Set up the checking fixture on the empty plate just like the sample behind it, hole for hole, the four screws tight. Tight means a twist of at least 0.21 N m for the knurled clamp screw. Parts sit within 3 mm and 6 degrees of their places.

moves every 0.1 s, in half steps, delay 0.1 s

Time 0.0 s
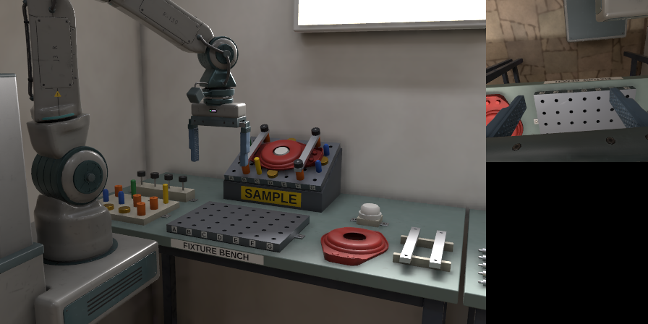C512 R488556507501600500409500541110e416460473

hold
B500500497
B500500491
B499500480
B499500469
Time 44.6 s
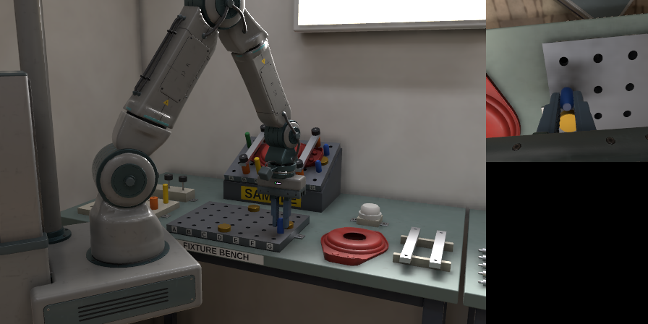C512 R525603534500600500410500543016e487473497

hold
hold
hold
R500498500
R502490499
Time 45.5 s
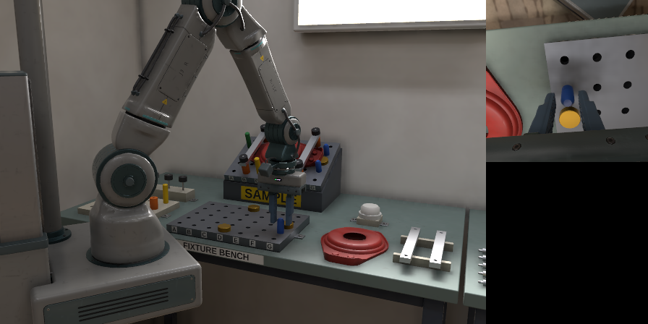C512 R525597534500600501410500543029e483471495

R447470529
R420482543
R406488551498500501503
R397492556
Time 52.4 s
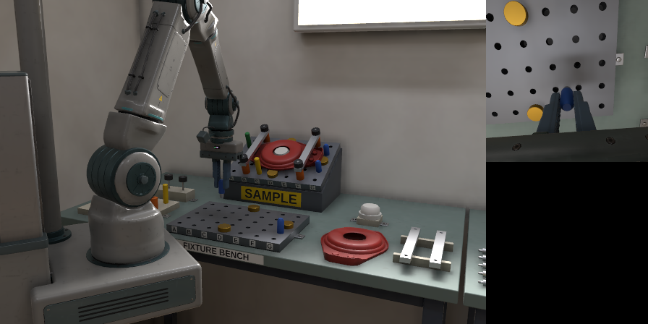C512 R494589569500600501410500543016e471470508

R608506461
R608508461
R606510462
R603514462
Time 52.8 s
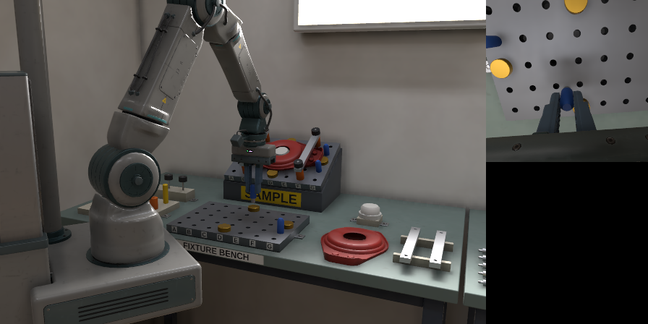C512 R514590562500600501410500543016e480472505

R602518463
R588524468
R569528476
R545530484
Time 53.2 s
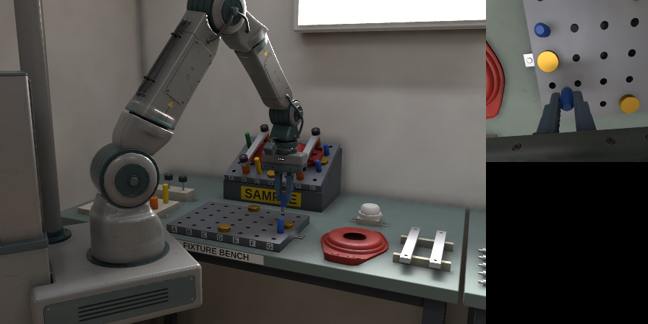C512 R532595555500600500410500543016e490477504

R521526492
R505518496
R500508500
hold
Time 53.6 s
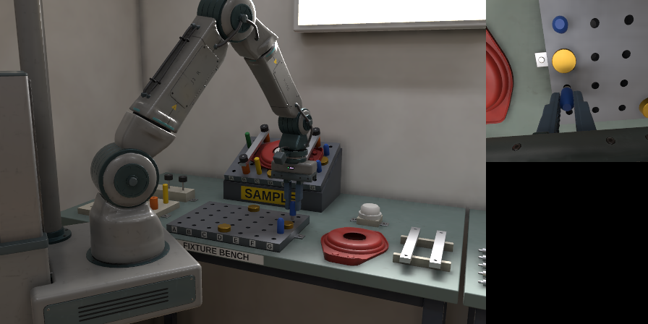C512 R535599554500600500410500543016e493479505

hold
hold
R500502500
R500504500
R500508500
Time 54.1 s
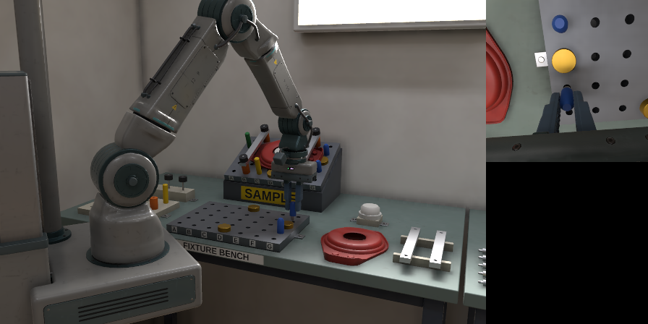C512 R535599554500600500410500543016e493479505

R500508500
R500508500
R500506500
R500504500
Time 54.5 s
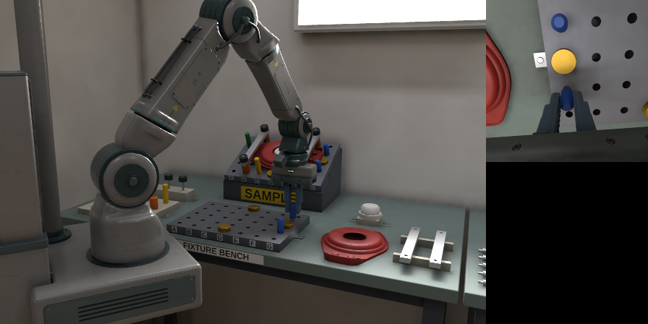C512 R535601554500600500410500543016e494480506

hold
hold
R500506500
R500510500
R500512500
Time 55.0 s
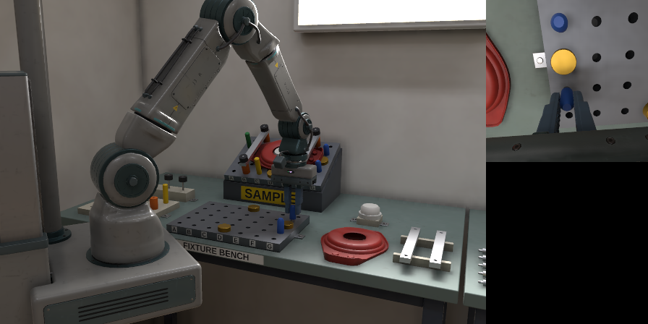C512 R535602554500600500410500543016e494481506

R500510500
hold
R500504500500500500513
hold
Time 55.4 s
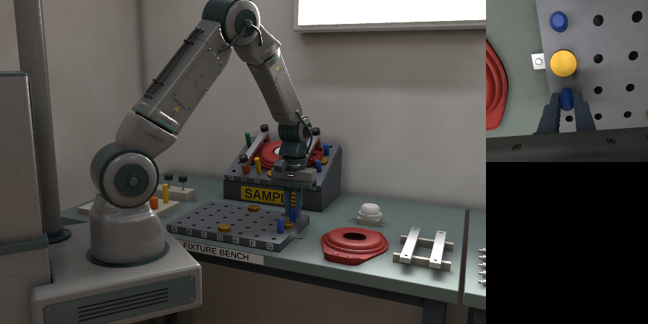C512 R535604554500600500410500543017e495481507

hold
hold
R499498498
R500490500
R500478500
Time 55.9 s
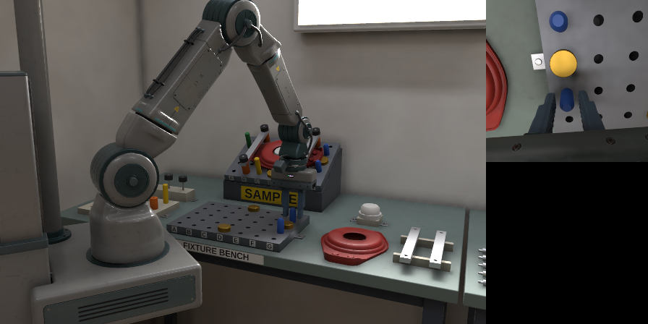C512 R535603554500600500410500543029e495481507

R500464500
R496454501
R475458506
R449468515500500500509
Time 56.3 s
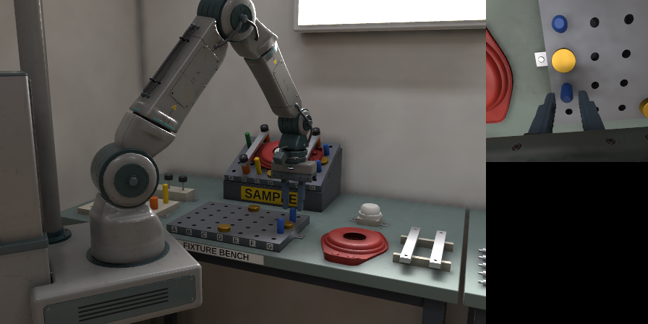C512 R533595554501600501410500543029e490477504

R420480526
R404486531
R395492532
R393494534
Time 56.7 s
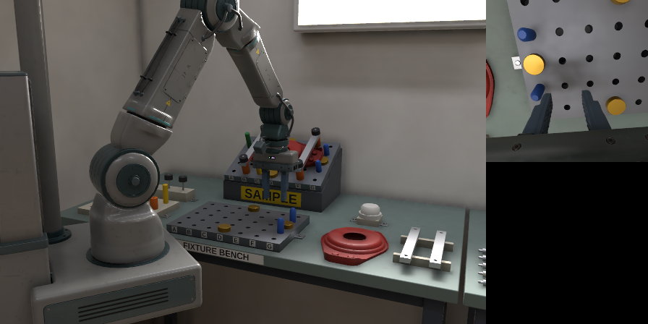C512 R517592559501600500410500543038e480473506

R393496534
R393496534
R393498534
R393500534
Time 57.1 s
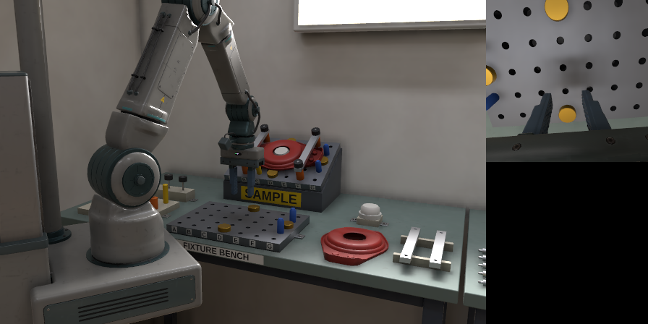C512 R495591567501600500410500543038e471470509

R394500535
R393500534
R393502534
R393502534
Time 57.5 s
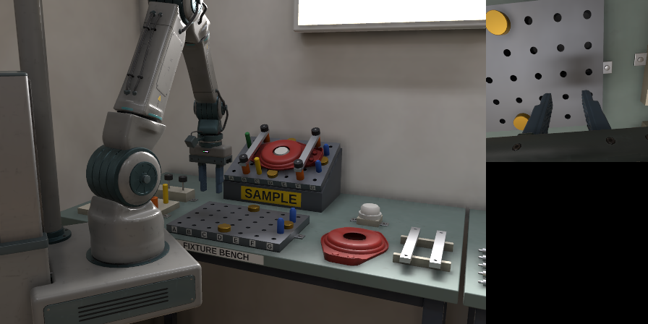C512 R473591574501600500410500543038e463470513

R394504535
R394506535
R398510533
R405512530
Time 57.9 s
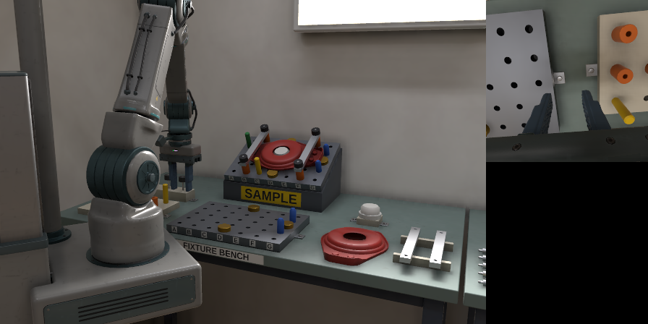C512 R449593582500600500410500543038e457471520

R422516525501500502500
R440518519
R464520512
R484518505
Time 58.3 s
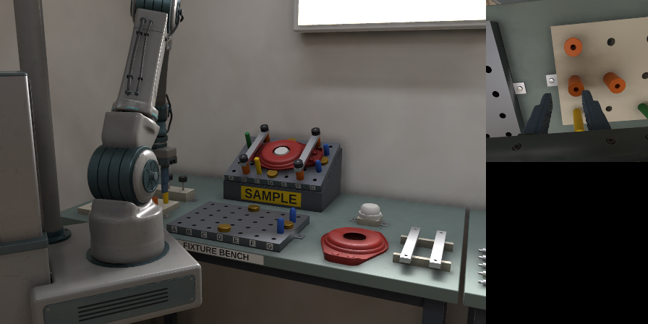C512 R437596586500600501410500543038e452474526

R497512500
hold
hold
hold
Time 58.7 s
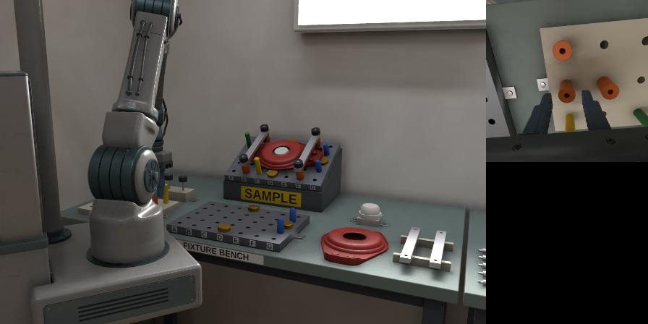C512 R436598586500600501410499543038e452475527

R500512500
R500524500
R500532500
R500530500
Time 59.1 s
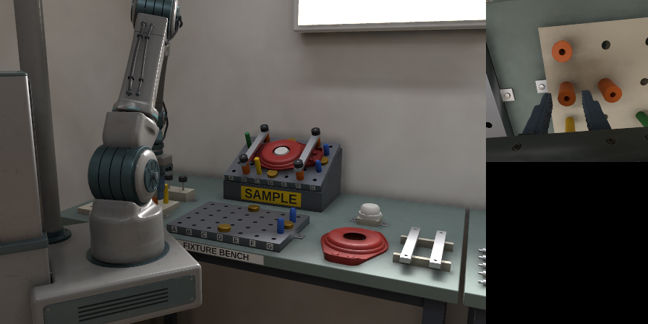C512 R436602586500600501410499543038e452477530

R500524500
R499518498
R500512500
hold
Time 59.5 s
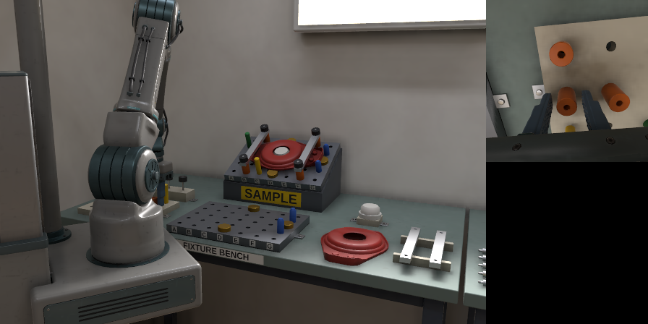C512 R435606586500600501410499543038e452479533

hold
R500498500500500500462
hold
R500500500
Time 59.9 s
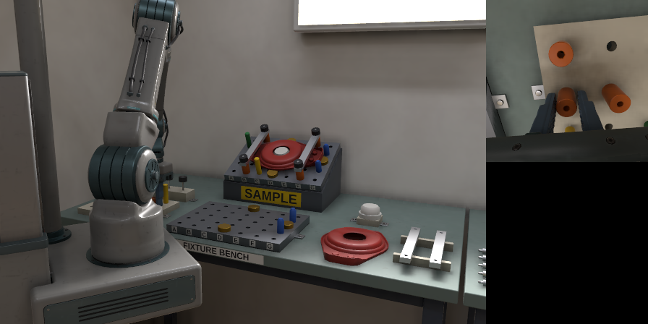C512 R436606586500600501410499543023e452479533

hold
hold
R500494500
R500486500
R500476500
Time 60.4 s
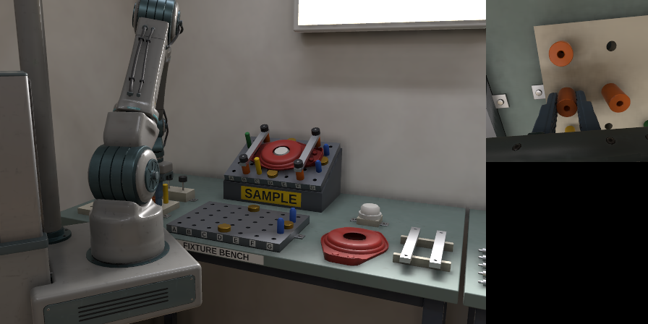C512 R436605586500600501410499543023e452478532

R503468498
R519468489499500498500
R539472479
R567480466498500497500
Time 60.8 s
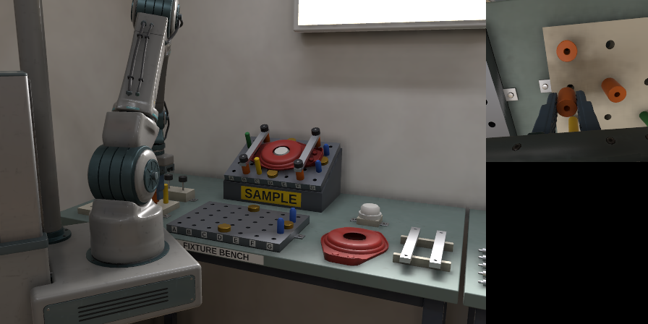C512 R439599584500600501410500543023e453475527

R587486456496500495500
R598490448496500495500
R600494444498500494500
R601496441497500492500
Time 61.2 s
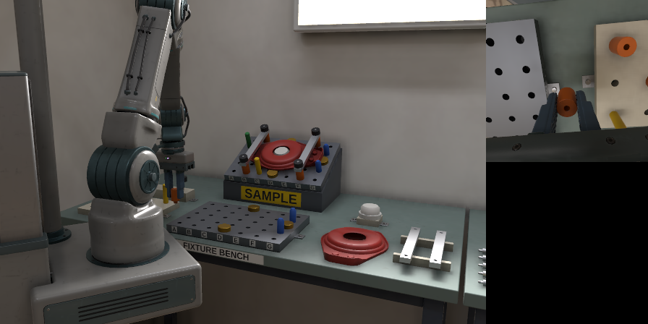C512 R458597574504600499410504543023e458471518

R598498438497500492500
R596498435495500494500
R592498430496500495500
R590500427496500495500
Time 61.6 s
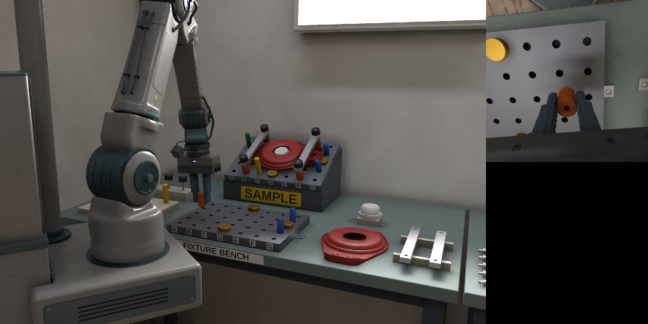C512 R480597559508600496410509543023e462468510

R588500423498500494500
R584502419497500492500
R580504417497502492500
R576506417495500494500
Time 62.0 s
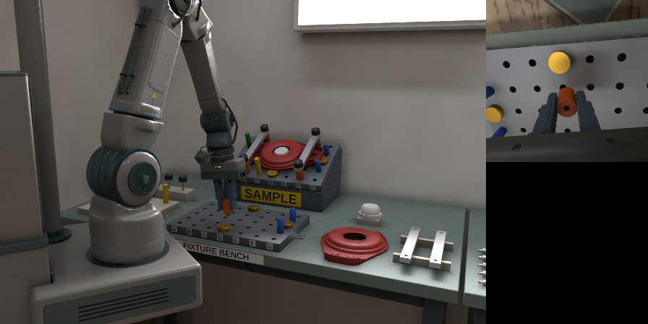C512 R495597544512599495411513543023e465466503

R570508424496500495500
R559512435496500495500
R545514447
R526518468
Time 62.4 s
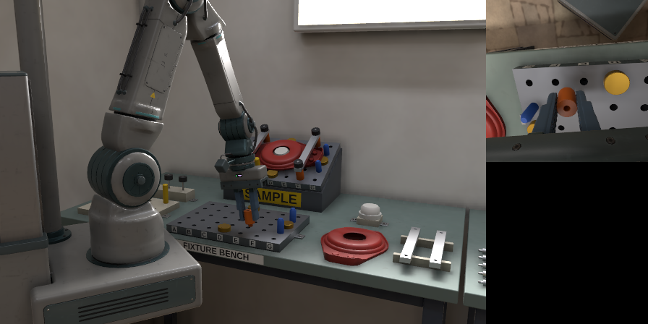C512 R508600531515599493411516543023e469466500

R513518483500500497500
hold
hold
R500500500
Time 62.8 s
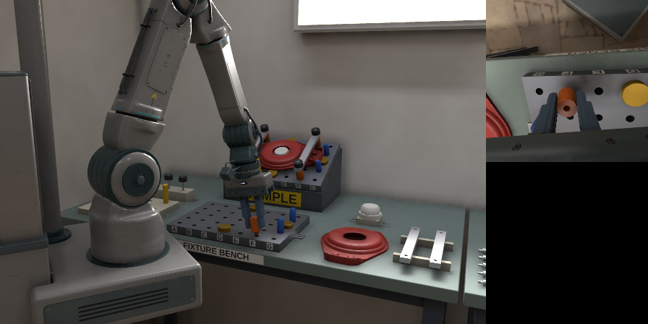C512 R509602529516598493411518543023e470467501

hold
hold
R500504500
R503508500
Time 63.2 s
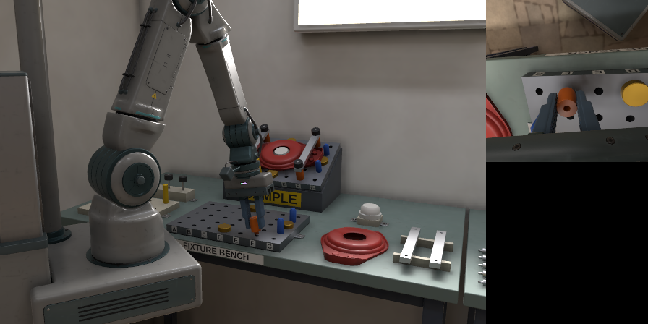C512 R509602529516598493411517543023e470467501

R503508500
R500506500
R497504502
R497504502500500503500
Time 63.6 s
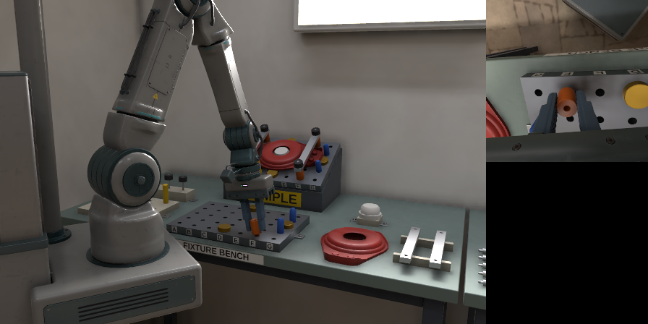C512 R509604529516598493411518543023e471468502

R498506501503500510500
R500506500507500517500
hold
R500500500504500505500
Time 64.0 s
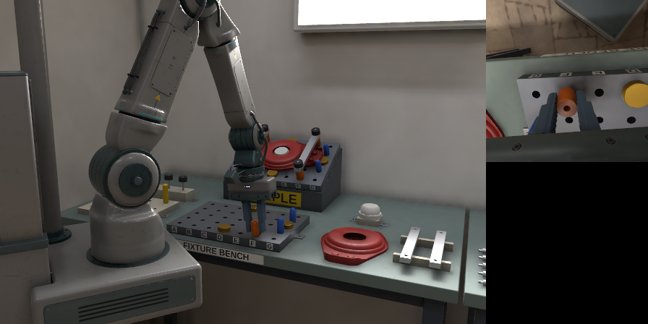C512 R510605529508600496410509543023e476469499

hold
hold
R500504500504500509500
R502508499507500517500
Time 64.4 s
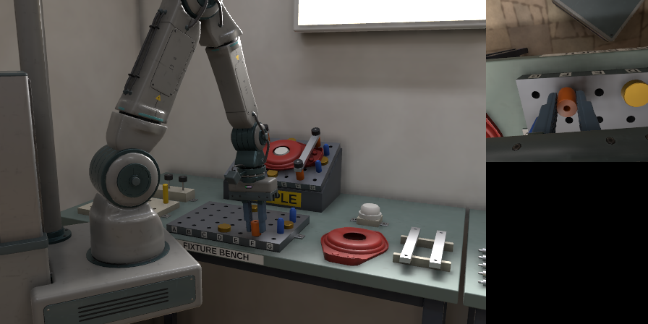C512 R510605529505600498410505543023e477469498

R502508499508500514500
R502504499504500505512
R500502500500500500500
R500502500
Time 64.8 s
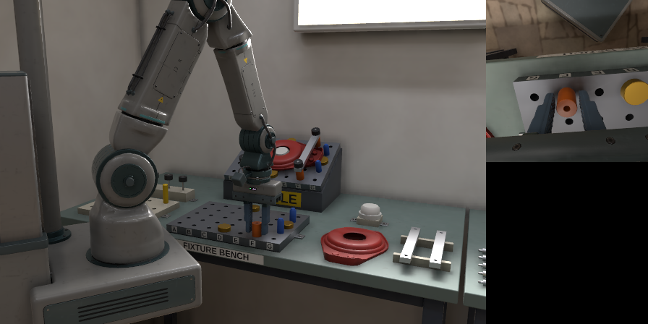C512 R510606529500600500410500543035e481470496

hold
hold
R500490500
R500478500
R500460500
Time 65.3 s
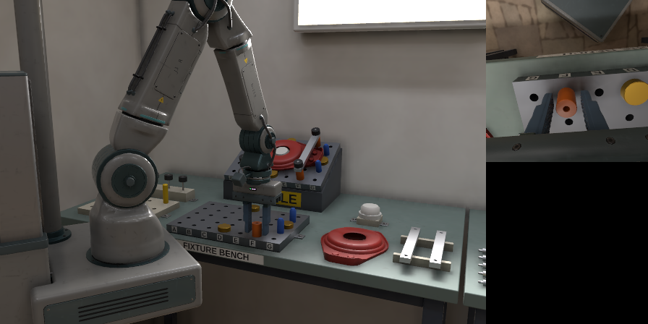C512 R510604529500600500410500543035e479469495

R496450501
R477454512
R452466525500500500503
R425480540
